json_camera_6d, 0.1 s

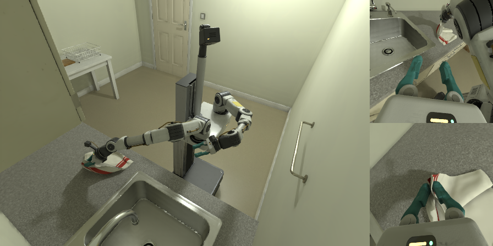R -520 215 997, -82 54 21, -24 -64 73, 3. L 58 142 949, -94 33 10, -15 -68 72, 36. Camera 1837, 3 -76 -65
{"right": {"position": [-0.520, 0.215, 0.997], "rotation": [-0.527, -0.545, -0.652, -0.236, -0.644, 0.728], "gripper": 0.003}, "left": {"position": [0.058, 0.142, 0.949], "rotation": [-0.305, -0.661, -0.685, -0.155, -0.676, 0.721], "gripper": 0.036}}

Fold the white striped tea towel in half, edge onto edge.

{"right": {"position": [-0.522, 0.206, 1.035], "rotation": [-0.538, -0.526, -0.659, -0.261, -0.639, 0.723], "gripper": 0.004}, "left": {"position": [0.058, 0.141, 0.949], "rotation": [-0.306, -0.661, -0.685, -0.155, -0.675, 0.721], "gripper": 0.036}}
